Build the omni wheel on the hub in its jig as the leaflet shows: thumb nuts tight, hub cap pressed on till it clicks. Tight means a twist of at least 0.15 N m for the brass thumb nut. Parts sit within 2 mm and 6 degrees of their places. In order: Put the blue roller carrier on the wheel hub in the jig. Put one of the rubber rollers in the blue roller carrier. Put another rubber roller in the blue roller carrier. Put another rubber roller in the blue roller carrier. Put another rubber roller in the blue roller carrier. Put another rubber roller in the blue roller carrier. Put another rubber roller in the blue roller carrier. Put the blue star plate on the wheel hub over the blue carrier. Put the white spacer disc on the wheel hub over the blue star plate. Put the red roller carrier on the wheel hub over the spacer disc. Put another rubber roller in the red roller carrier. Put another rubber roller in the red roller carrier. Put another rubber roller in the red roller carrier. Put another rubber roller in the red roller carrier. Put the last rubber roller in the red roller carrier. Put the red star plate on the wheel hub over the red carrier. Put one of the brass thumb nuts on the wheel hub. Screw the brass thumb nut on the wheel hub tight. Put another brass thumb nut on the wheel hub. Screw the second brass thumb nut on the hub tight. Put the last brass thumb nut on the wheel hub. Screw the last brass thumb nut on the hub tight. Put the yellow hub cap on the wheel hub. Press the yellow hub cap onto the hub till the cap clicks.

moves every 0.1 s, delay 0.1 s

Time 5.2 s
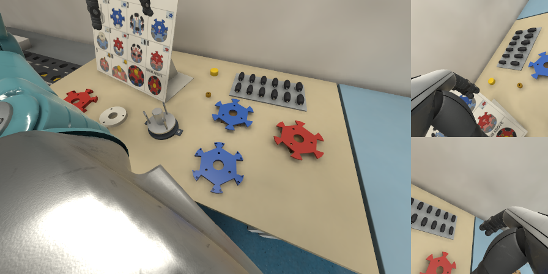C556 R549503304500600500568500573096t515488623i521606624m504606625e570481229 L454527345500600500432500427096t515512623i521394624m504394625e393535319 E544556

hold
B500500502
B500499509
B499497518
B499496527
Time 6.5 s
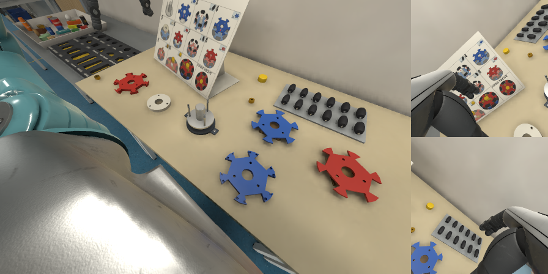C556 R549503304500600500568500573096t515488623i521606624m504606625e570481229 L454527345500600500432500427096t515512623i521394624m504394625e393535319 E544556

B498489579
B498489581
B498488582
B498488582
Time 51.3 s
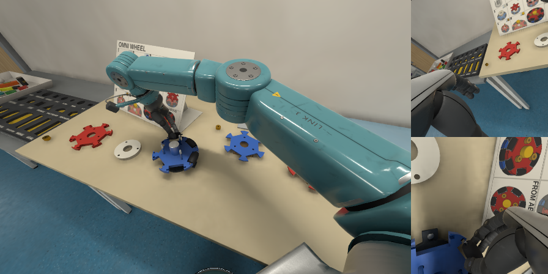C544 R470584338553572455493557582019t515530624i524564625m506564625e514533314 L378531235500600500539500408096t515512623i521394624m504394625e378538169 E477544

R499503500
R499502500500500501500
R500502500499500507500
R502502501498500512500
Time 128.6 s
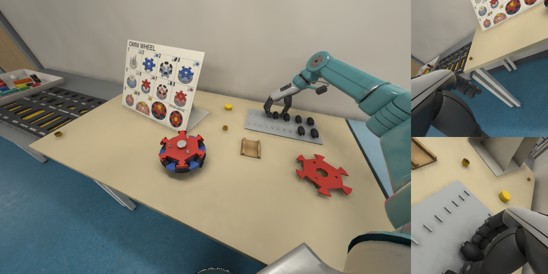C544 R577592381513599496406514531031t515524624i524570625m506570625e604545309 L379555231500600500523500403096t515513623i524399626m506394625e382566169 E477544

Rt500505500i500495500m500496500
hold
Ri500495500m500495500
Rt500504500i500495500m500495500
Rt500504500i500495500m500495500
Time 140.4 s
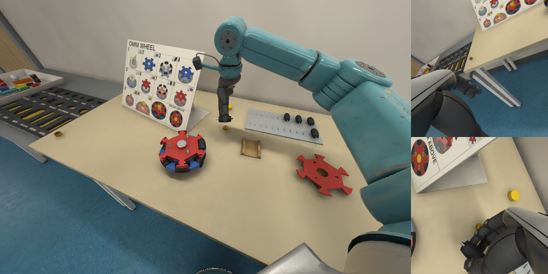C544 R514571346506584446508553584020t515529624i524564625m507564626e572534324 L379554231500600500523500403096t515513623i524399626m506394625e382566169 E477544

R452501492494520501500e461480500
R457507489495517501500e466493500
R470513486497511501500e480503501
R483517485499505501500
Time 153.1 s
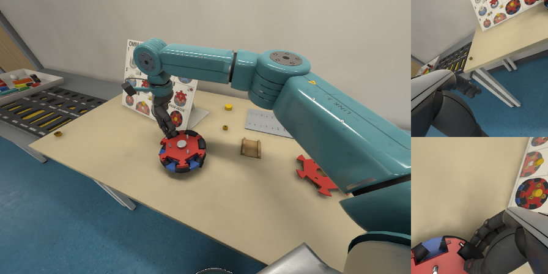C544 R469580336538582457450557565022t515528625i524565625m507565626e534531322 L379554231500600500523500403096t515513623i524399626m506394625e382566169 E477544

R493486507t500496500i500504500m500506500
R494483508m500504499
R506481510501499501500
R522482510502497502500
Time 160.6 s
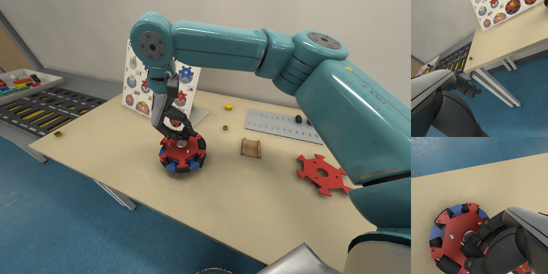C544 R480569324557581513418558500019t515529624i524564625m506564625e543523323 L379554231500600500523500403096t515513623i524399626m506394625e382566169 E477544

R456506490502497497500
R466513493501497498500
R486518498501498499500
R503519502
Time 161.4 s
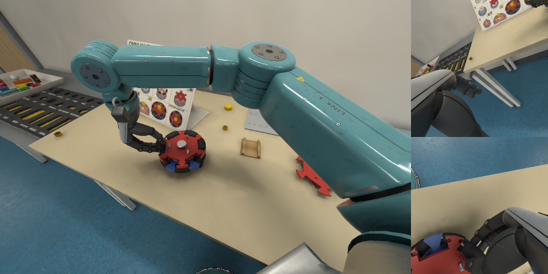C544 R463577320561577518422562497019t514529624i524564625m506564625e523527317 L379555231500600500523500403096t515513623i524399626m506394625e382566169 E477544

hold
hold
R500502500501500500500t502505499
R500505501502500500500
R500505500
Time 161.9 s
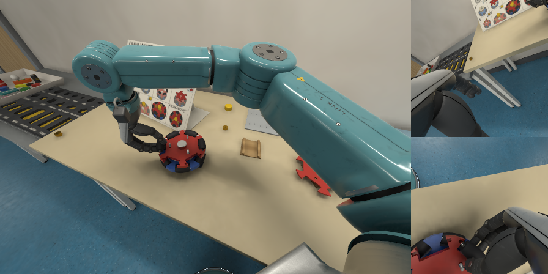C544 R463577320561577519422562497019t514529624i524564625m506564625e523527317 L379555231500600500523500403096t515513623i524399626m506394625e382566169 E477544

R500504500
R500503499
R500502499
R500502500494500499500
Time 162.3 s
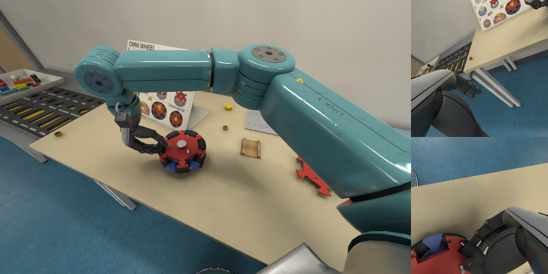C544 R463579320561577520422562498019t515529625i524564625m506564625e523528318 L379555231500600500523500403096t515513623i524399626m506394625e382566169 E477544

R500503501488500498500
R499505502490500499500
R500505502e498501500
R500503500
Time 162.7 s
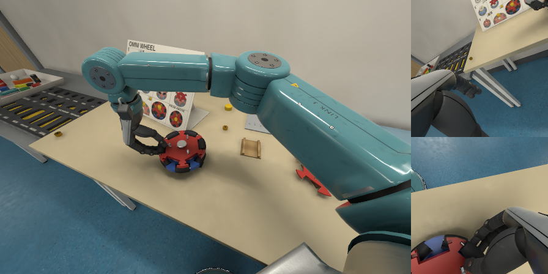C544 R463580320562578511423563491019t515529625i524564625m506564625e522530318 L379555231500600500523500403096t515513623i524399626m506394625e382566169 E477544

R500501500
hold
Rt500505499m501498499
hold
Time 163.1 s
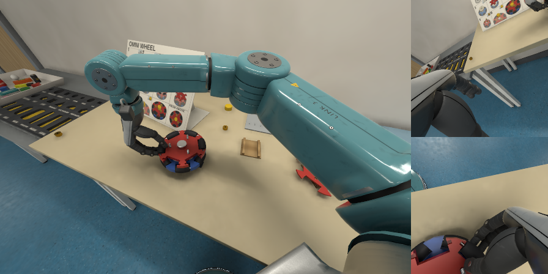C544 R463581320562578511423563491019t515529625i524564625m506564625e522530318 L379555231500600500523500403096t515513623i524399626m506394625e382566169 E477544

Rt500503500i500499500m500499500
Rt501500500i500500501m499500500
R499499500t500499500i500501500m499501500
R499498500t500498500i500502500m500502500
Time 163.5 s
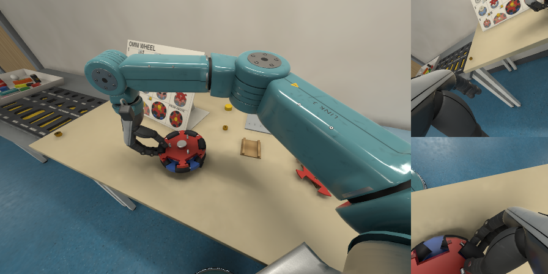C544 R463581320562578511423563491020t515529625i524564626m506564626e522530318 L379555231500600500523500403096t515513623i524399626m506394625e382566169 E477544

R497496499t500498500i500502499m500503500
R495493499t500497500i500503500m500503500
R491490498t500496500i500504500m500504500
R488486498500500499500
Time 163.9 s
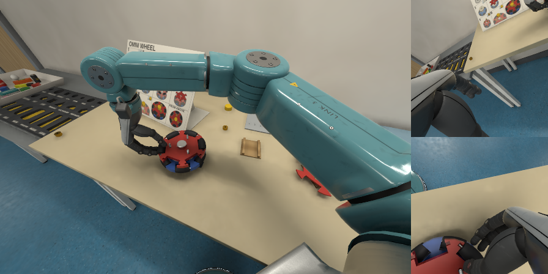C544 R462579320562578511423563491025t515526625i524566625m506567626e521529317 L379555231500600500523500403096t515513623i524399626m506394625e382566169 E477544

R493482501500500500500
R505479505500501502500
R525483512499503503500
R545490519499504504500
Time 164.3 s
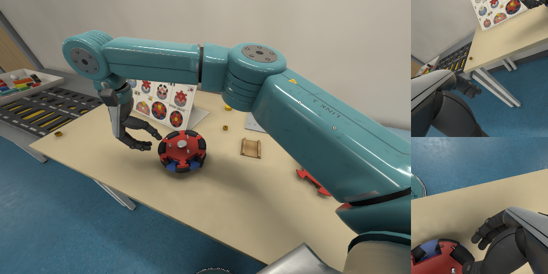C544 R460572320561578510422562491031t515523625i524570625m506570626e519526315 L379555231500600500523500403096t515513623i524399626m506394625e382566169 E477544

R558497524499505505500e567499523
R564499525499505506500
R565500524499506506500
R564501524499506507500
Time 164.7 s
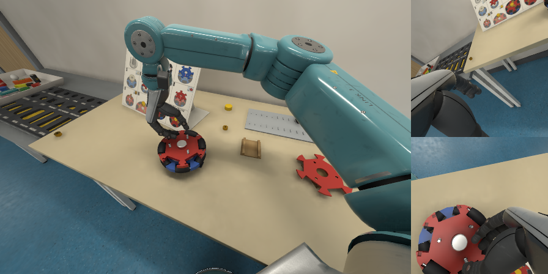C544 R478570328557582506418557495032t515523625i524570625m506570626e544526324 L379554231500600500523500403096t515513623i524399626m506394625e382566169 E477544

R564502525499506507500e569510497
R564504525499506507500e567509490
R564505524499507507500
R564506524500507507500
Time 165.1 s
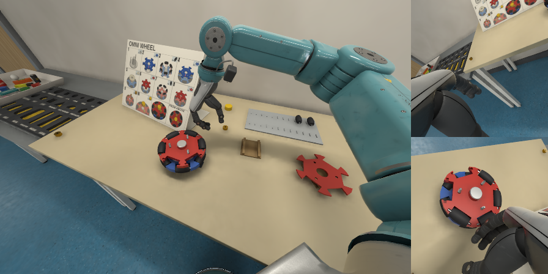C544 R504570338548588501412548502032t515523625i524570625m506570626e574530323 L379554231500600500523500403096t515513623i524399626m506394625e382566169 E477544

R564506525500507507500
R563506525501507508500
R563505524501507508500
R564505524501507507500e536506473
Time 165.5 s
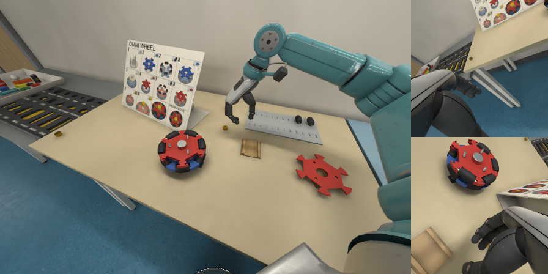C544 R530573348538592497408538511032t515523625i524570625m506570626e597536314 L379555231500600500523500403096t515513623i524399626m506394625e382566169 E477544

R564505524501506507500e530504474
R564506524501506507500
R564506524501506506500
R564506524501506506500
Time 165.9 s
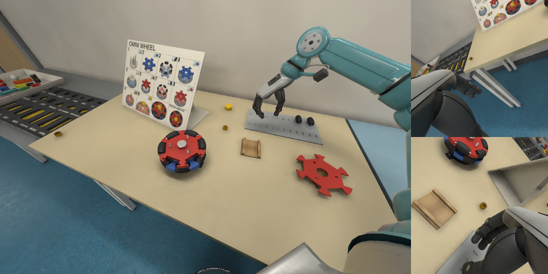C544 R560576360525597495406526521032t515523625i524570625m506570626e610539303 L379554231500600500523500403096t515513623i524399626m506394625e382566169 E477544

R562506523502505505500
R559506522502504504500
R551505519502504503500
R541504516501503503500
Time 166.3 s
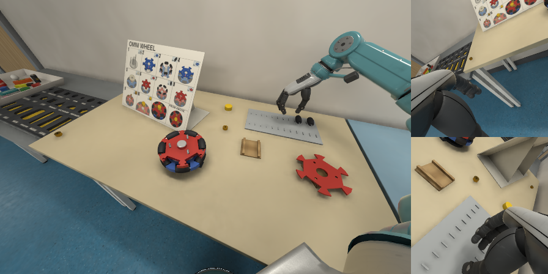C544 R585578370516599495406517528032t515523625i524570625m506570626e613540301 L379555231500600500523500403096t515513623i524399626m506394625e382566169 E477544

R527502511
R512501505
hold
hold
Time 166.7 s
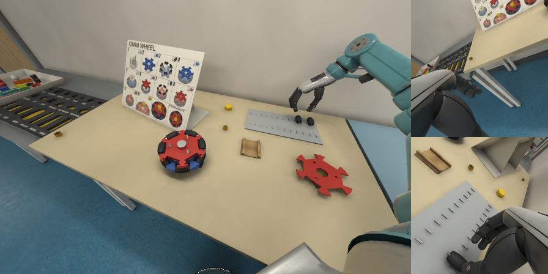C544 R598580374513599495406514531032t515523625i524570625m506570626e610540303 L379555231500600500523500403096t515513623i524399626m506394625e382566169 E477544

hold
R501510500
R502520500501501500500
R503524499
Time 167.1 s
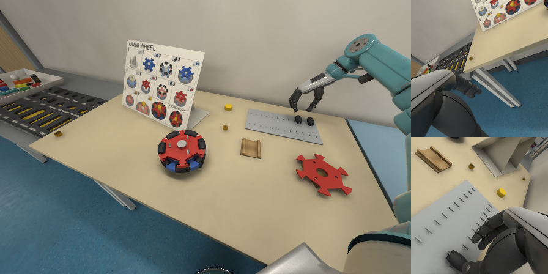C544 R598581374514599495406514531032t515523625i524570625m506570626e610540303 L379555231500600500523500403096t515513623i524399626m506394625e382566169 E477544

R503522499
R502518499
R501513499
R501507500e501498499
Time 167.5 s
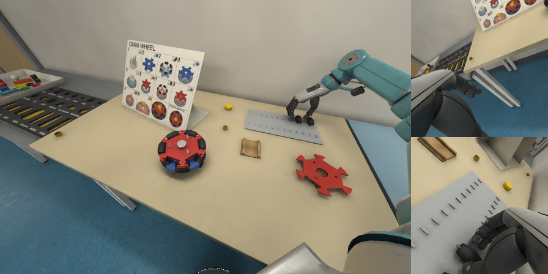C544 R599589374513599496406514532032t515523625i524570625m506570626e612543302 L379555231500600500523500403096t515513623i524399626m506394625e382566169 E477544

hold
hold
hold
Rt500506500i500497500m500497500
Rt500508500i500495500m500494500
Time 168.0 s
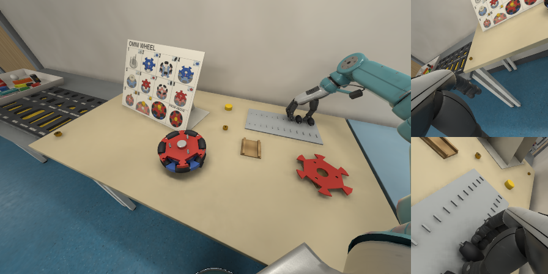C544 R599591374513599496406514532032t515523625i524570625m506570626e612542301 L379554231500600500523500403096t515513623i524399626m506394625e382566169 E477544

Ri500495500
Rt500506500i500495500m500494500
Rt500503499i500499500m500499500
Rt501506498i500498499m500498499
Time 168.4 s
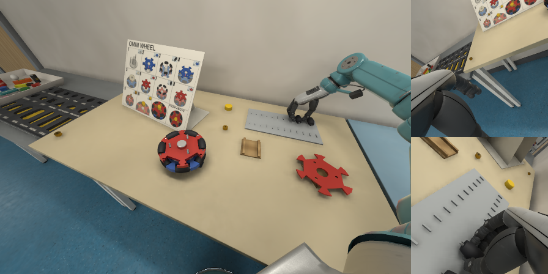C544 R599591374513599496406514532021t515529625i524565626m506564626e612542301 L379554231500600500523500403096t515513623i524399626m506394625e382566169 E477544

R499498500
R498489500t500508498i499497499m500497498
R494478499500499500500m500496499
R484470494500496499500
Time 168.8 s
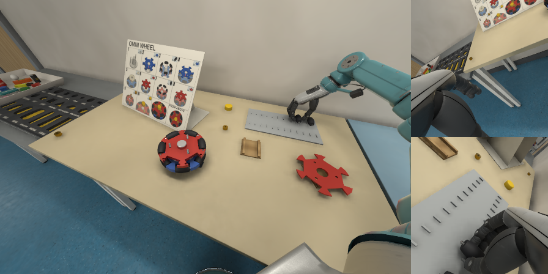C544 R599591374513599496406514532019t515530625i524565625m506564626e612542301 L379554231500600500523500403096t515513623i524399626m506394625e382566169 E477544

R472469488500492497500i500496499
R462477481500489496500
R455487476500487496500
R452494473499486496500
